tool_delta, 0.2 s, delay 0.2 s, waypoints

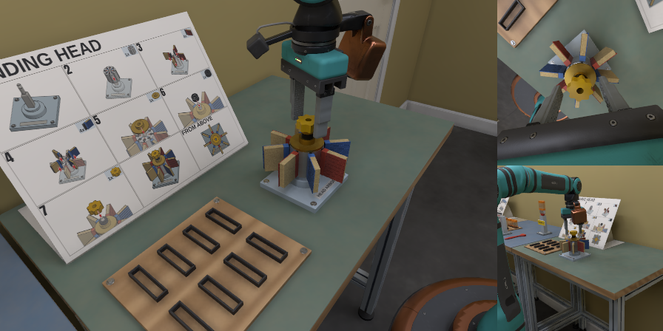R 88 273 496, 0 100 0, -41 0 91, 60. Camera 408, -3 59 81, 100 4 0

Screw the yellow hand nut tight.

R499500496500500500500
